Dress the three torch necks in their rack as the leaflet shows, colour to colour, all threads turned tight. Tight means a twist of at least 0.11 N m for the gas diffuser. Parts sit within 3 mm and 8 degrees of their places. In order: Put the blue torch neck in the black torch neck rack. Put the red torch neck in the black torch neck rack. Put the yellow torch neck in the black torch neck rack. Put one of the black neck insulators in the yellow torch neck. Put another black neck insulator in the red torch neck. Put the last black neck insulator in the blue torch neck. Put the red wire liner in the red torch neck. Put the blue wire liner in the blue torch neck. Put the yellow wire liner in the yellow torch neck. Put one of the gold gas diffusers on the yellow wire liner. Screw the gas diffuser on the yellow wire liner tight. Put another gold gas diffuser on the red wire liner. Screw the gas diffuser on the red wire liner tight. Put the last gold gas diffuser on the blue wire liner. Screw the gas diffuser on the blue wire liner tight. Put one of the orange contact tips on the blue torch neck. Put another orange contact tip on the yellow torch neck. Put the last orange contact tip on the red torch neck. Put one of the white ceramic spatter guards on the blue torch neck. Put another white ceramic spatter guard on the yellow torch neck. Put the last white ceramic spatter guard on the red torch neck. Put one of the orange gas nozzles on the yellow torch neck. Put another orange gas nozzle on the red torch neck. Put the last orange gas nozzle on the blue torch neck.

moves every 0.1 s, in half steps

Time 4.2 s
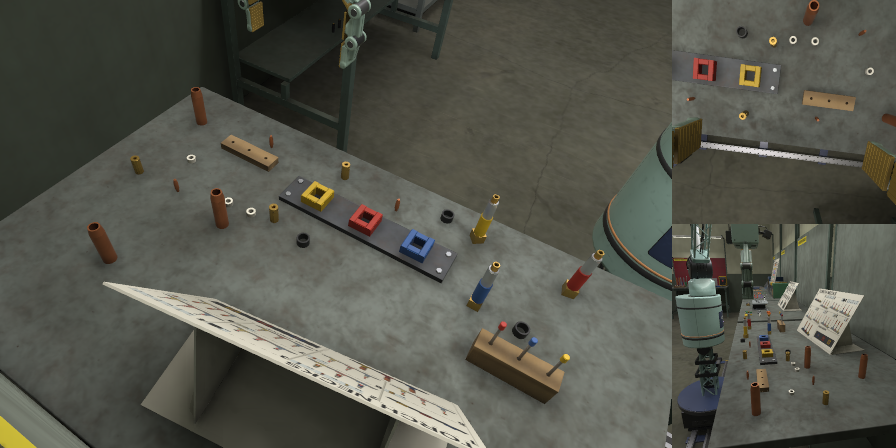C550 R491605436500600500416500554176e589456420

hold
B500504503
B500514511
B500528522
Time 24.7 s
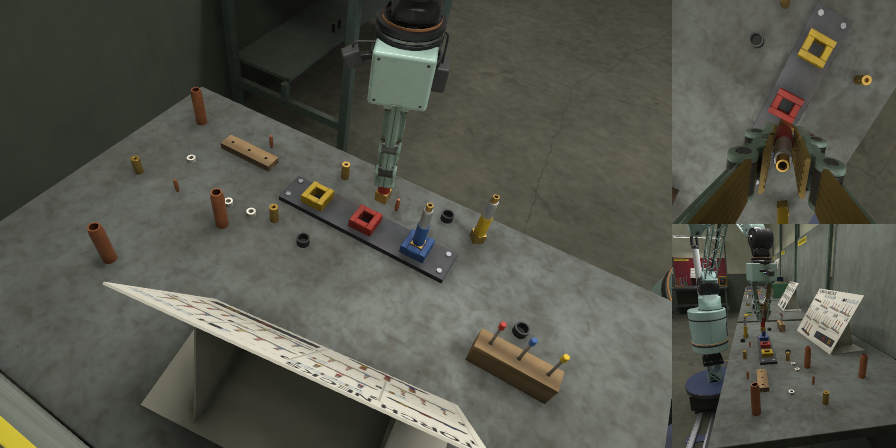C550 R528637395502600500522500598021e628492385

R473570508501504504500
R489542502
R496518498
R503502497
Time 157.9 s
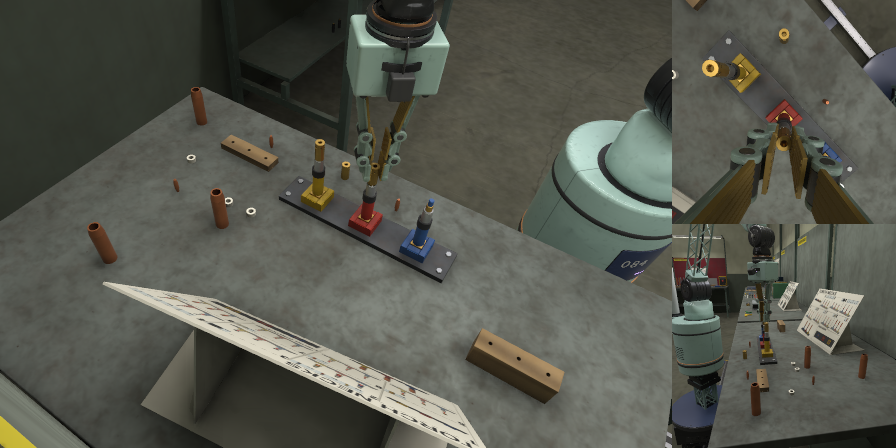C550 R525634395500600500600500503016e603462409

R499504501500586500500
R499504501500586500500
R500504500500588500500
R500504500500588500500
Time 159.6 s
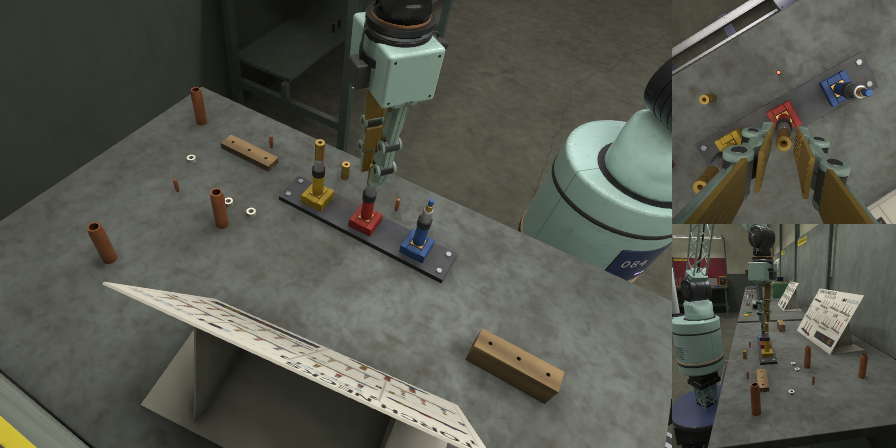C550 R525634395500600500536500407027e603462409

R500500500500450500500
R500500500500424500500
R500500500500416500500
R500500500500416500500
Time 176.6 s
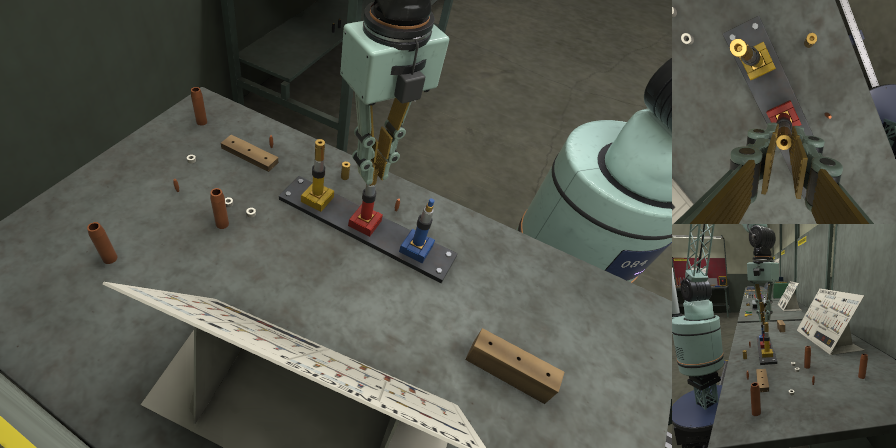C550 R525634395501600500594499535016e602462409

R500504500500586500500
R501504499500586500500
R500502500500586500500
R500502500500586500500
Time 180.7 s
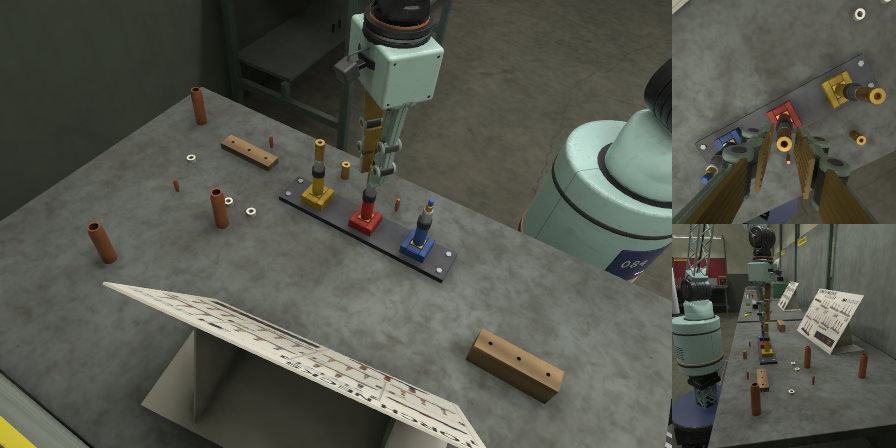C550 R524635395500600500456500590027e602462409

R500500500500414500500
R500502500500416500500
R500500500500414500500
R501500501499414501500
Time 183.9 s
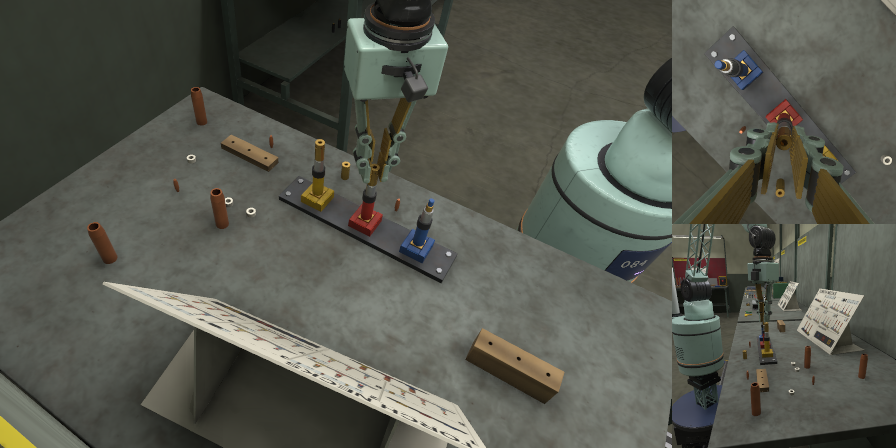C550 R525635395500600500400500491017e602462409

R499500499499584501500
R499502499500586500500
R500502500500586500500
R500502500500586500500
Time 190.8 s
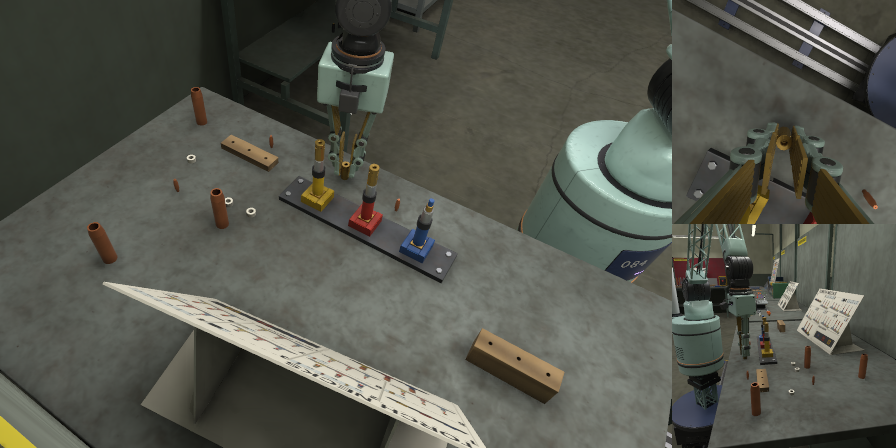C550 R516665430500600500598500478016e574478427

hold
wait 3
R500488500
R501478501
R503470500
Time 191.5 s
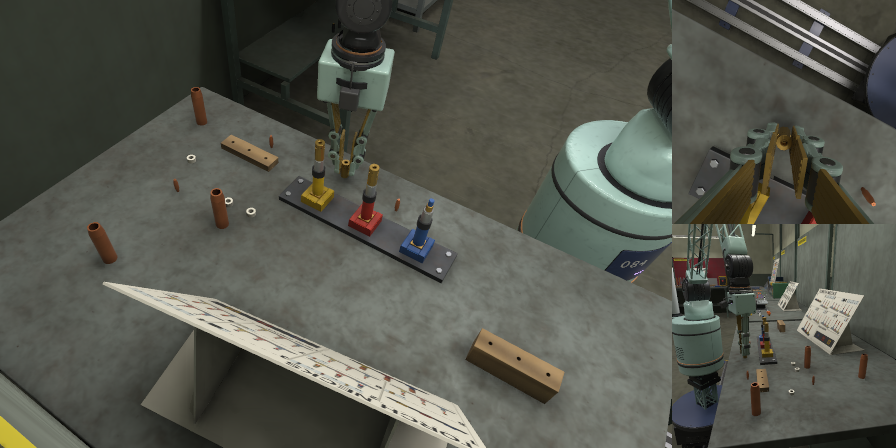C550 R516663430500600500598500478016e576477427

R503470500
R501470499
R499472499
R499482499
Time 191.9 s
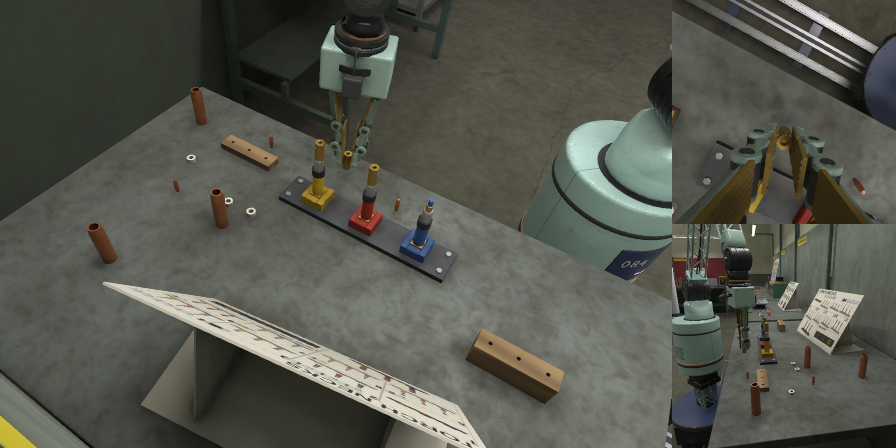C550 R516657430500600500598500478016e581473426

hold
hold
hold
R512480481500480500500
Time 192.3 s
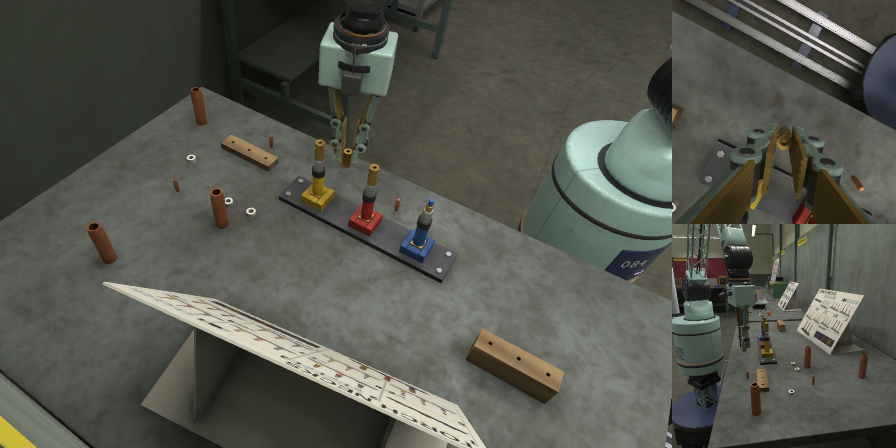C550 R516656430500600500598500478016e581473426

R525458462500460500500
R536438444501444501500
R538432440500436500500
R542430433500432497500
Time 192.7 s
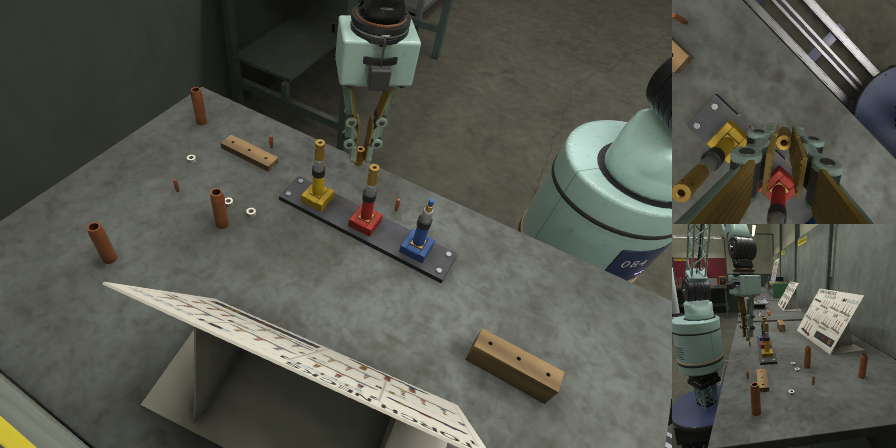C550 R521647421499600501600501508016e594466420

R544430429499432496500
R544434426499432496500
R548438425496430496500
R553448424496430496500
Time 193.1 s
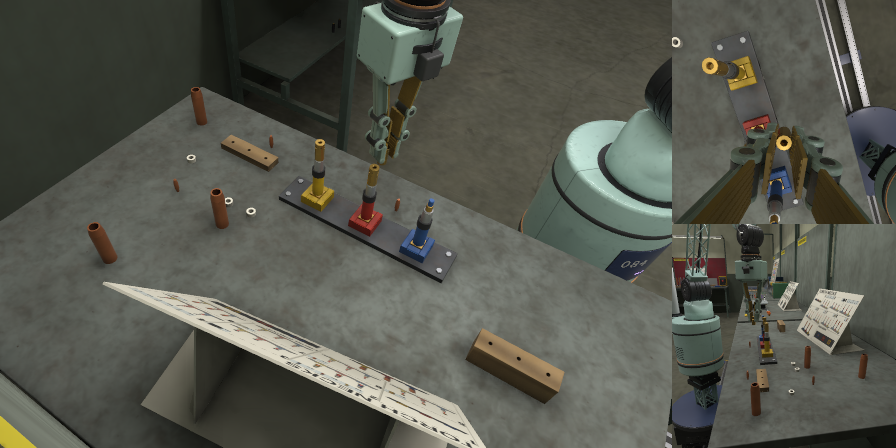C550 R531631405499600501581500559016e610459414

R556460418497430497500
R556476413497432497500
R558490411497434497500
R550504426496444496500
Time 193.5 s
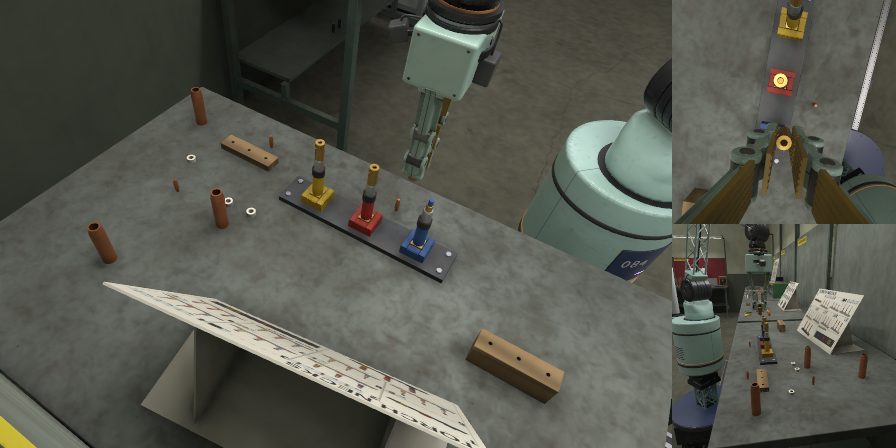C550 R542625388498600502543499590016e622455408

R540510446496456496500
R522510470496474496500
R508508488
hold
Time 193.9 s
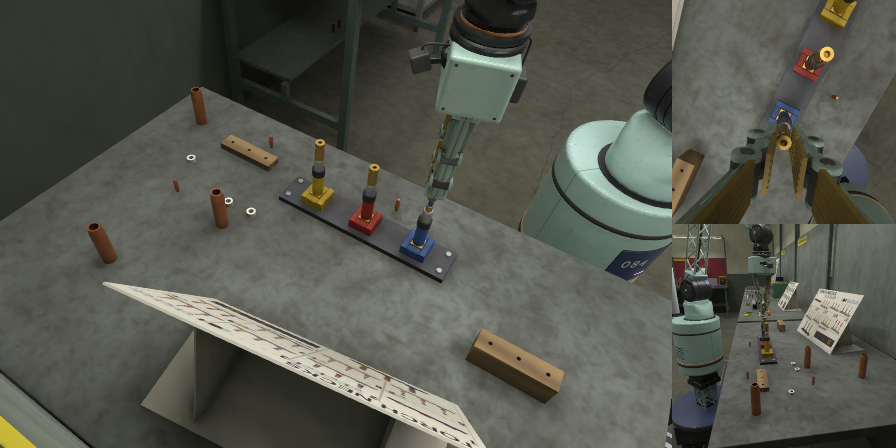C550 R548627380499600501523499597016e623455405

hold
hold
hold
R503504500
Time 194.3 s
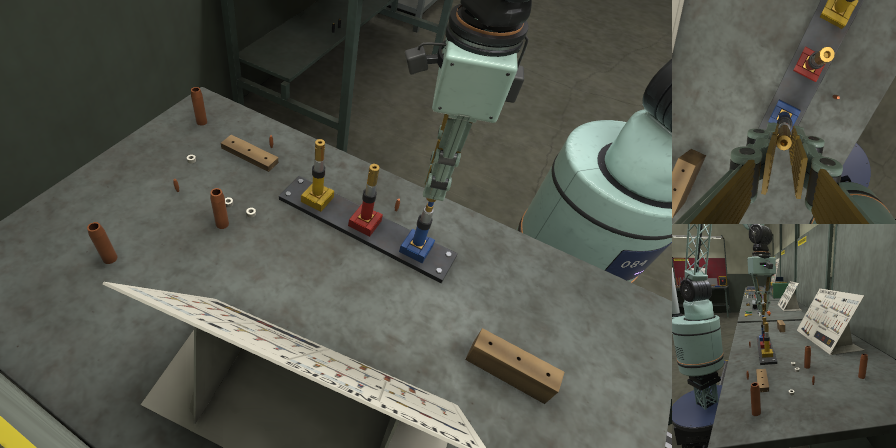C550 R547627380500600500524500597016e623455406

R504506499
R504510499
R503512500
R500516500
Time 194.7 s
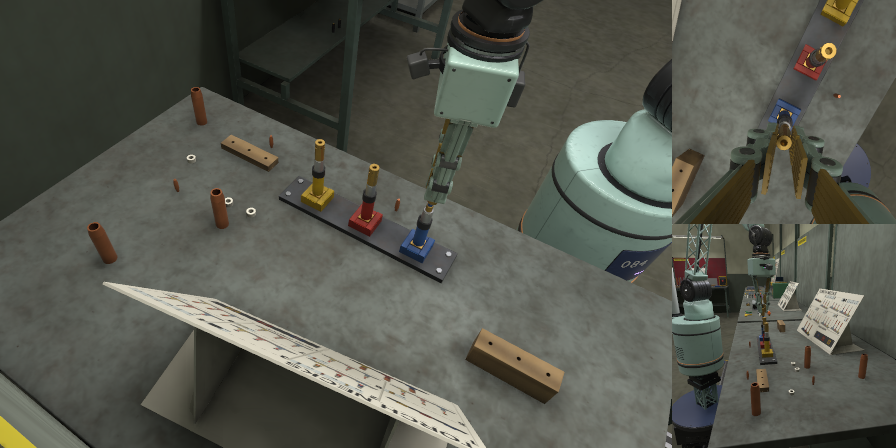C550 R548629380500600501524500597016e622455405

R500518500
R499520501
R499518501
R499512501
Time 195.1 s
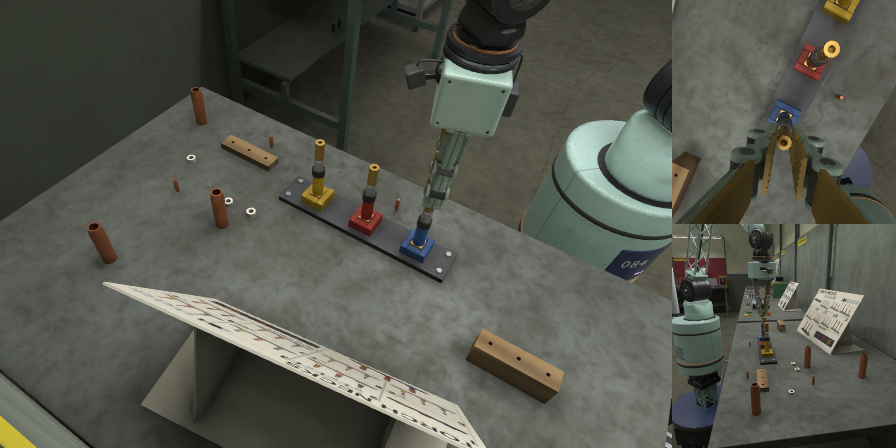C550 R548633381500600500524500597016e618457404

hold
hold
R500502500500534500500
R500500500500566500500
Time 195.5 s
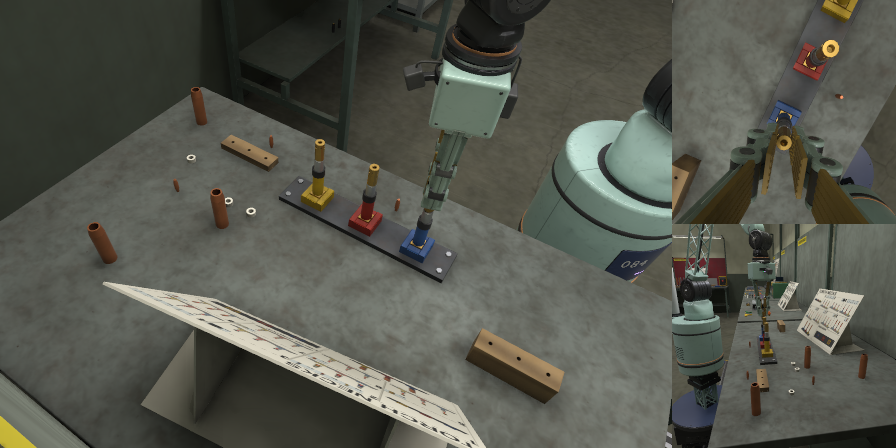C550 R548633381500600500531500595016e618457404

R500500500500584500500
R501502499500584500500
R500502500500582500500
R500502500500582500500
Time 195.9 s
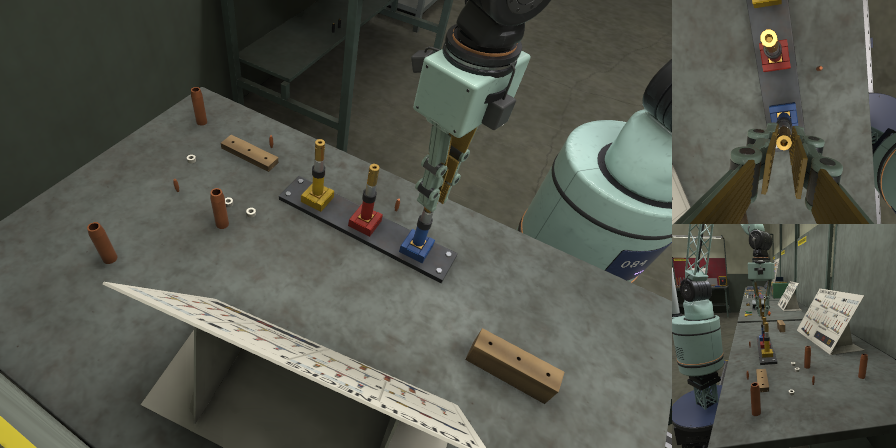C550 R548633381500600500579500561016e618457404

R500502500500584500500
R501502499500584500500
R500502500500582500500
R500502500500582500500
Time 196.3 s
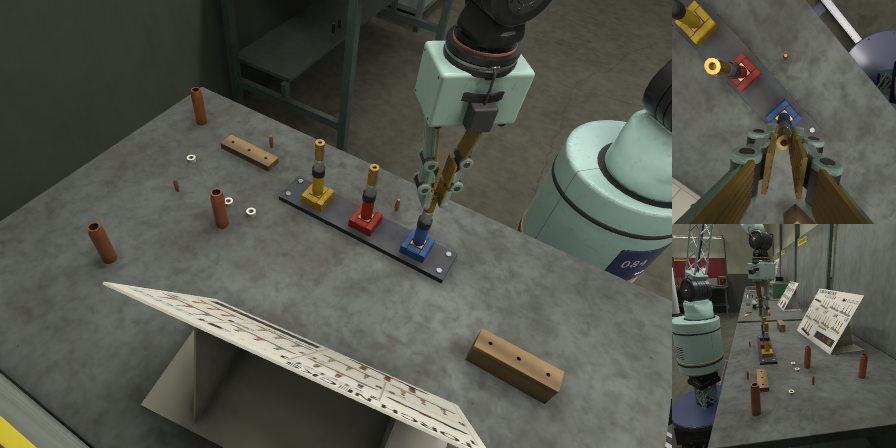C550 R548633381500600500600500506016e618457404

R500502500499582499500
R500502500500584500500
R500502500500584500500
R500502500500582500500
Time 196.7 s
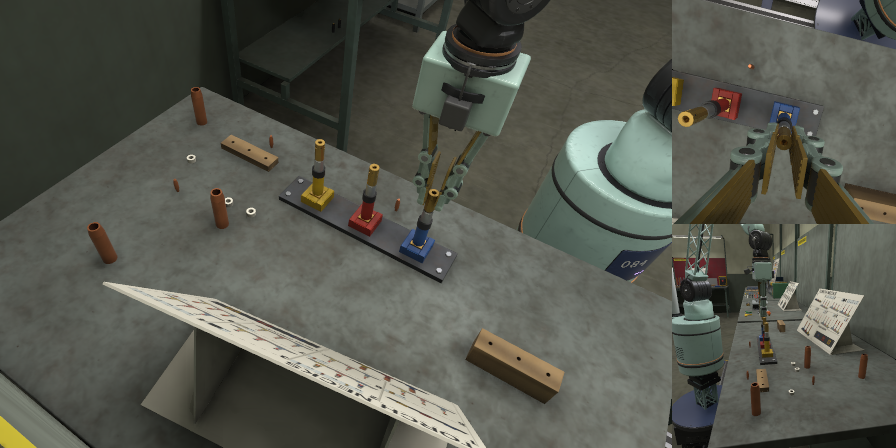C550 R548634381500600500586500448016e618457404

R500502503500582500500
R500502503500578500500
R500502500500550500500
R500502500500520500500
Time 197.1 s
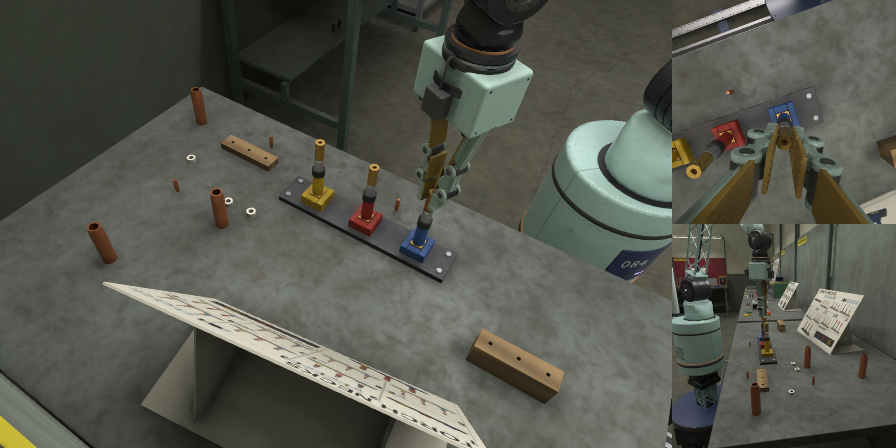C550 R548634381500600499550500413016e618457404

hold
hold
R500504500500498500514
R500504500500498500511
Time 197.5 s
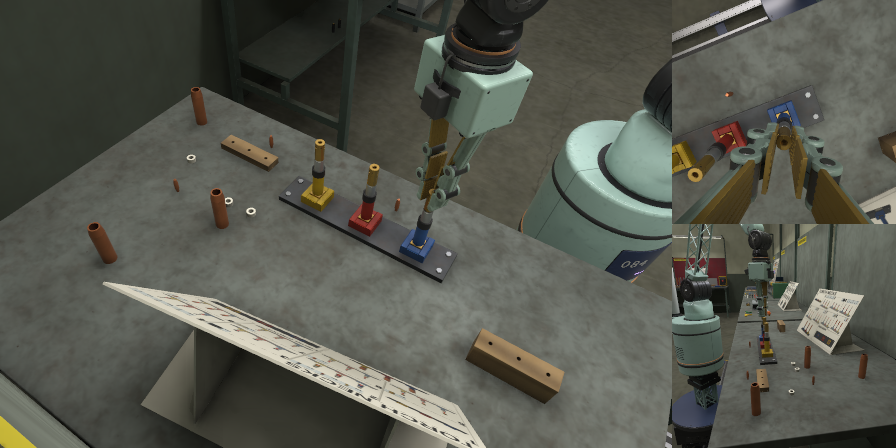C550 R548634381500600499548500412016e618457404

hold
R500500500
R500498500500494500500
R500498500500466500500
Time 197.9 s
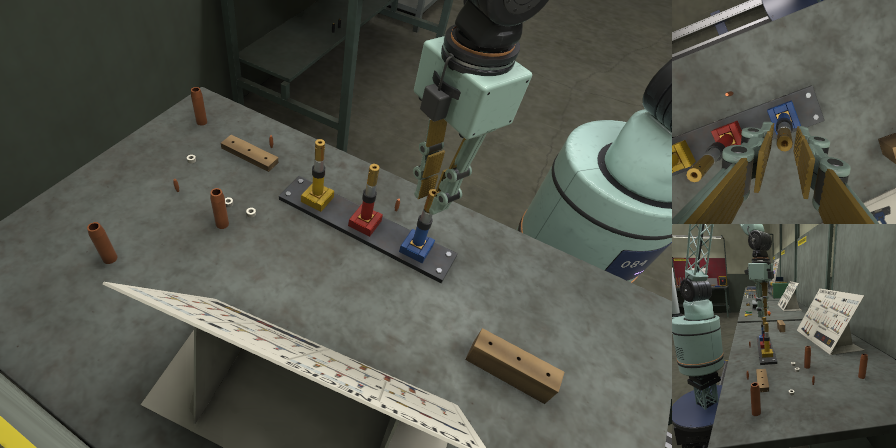C550 R548634381500600499550499413027e618457404

R500498500500436500500
R500500500500418500500
R500500500500416500500
R501500501500416500500
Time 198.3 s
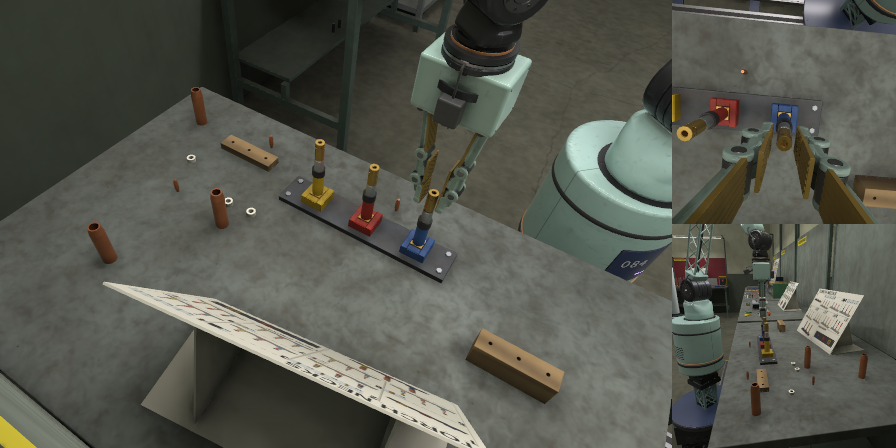C550 R548634381500600499586500449027e618457404

R503498500500416500500
R501500499500416500500
R499500499500416500500
R500500500500416500500
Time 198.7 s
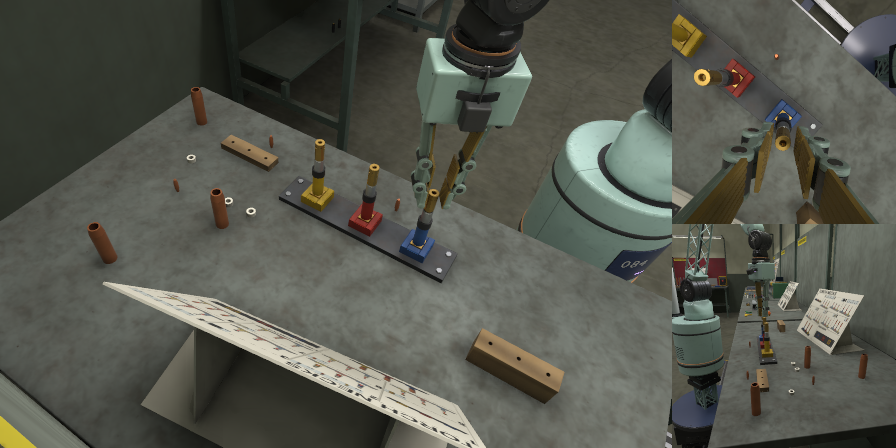C550 R548634381500600500600500507027e618457404

R500500500500416500500
R500500500500416500500
R500500500500416500500
R500500500500416500500
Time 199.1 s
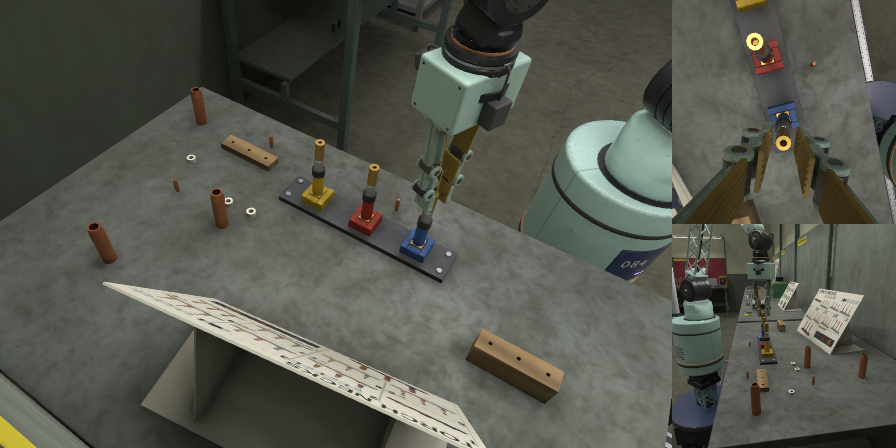C550 R548634381500600500578500563027e618457404

R501500499500416500500
R500500500500416500500
R501500501500416500500
R500500500500416500500
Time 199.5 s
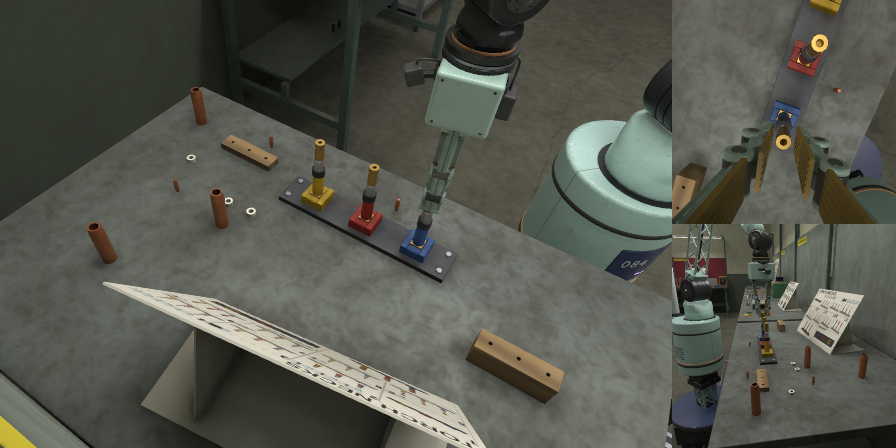C550 R548634381500600500528500596027e618457404

R501500499500416500500
R500500500500416500500
R500500500500416500500
R499500501500416500500
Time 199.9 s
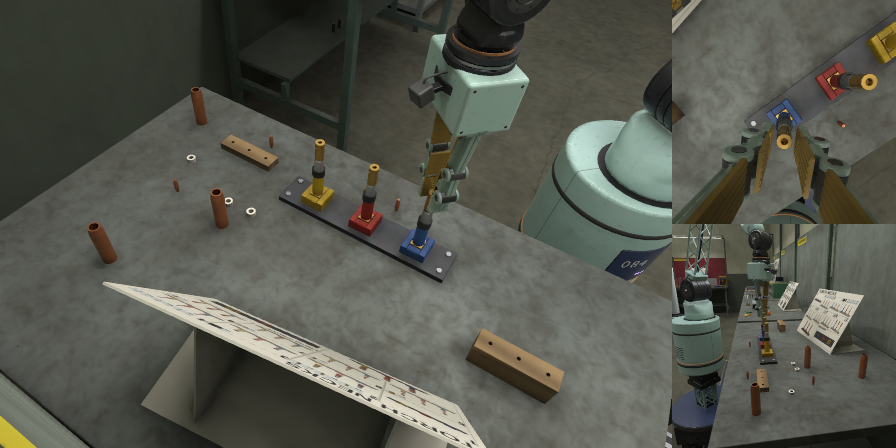C550 R548634381500600500468500595027e618457404

R500500500500416500500
R500500500500416500500
R500500500500416500500
R500500500500416500500
